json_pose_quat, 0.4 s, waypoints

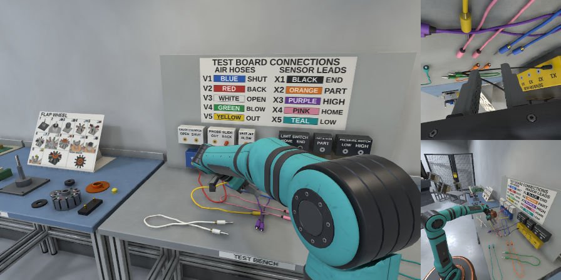R 646 124 91, 26 -73 -63, 94 33 1, 27. Base. Camera -167 163 563, 93 14 -33, 14 -99 -1
{"arm": {"position": [0.646, 0.124, 0.091], "rotation": [0.351, 0.526, 0.735, -0.244], "gripper": 0.027}, "base": [0.000, 0.000, 0.000]}

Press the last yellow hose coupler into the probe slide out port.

{"arm": {"position": [0.630, 0.133, 0.058], "rotation": [0.309, 0.621, 0.660, -0.289]}}
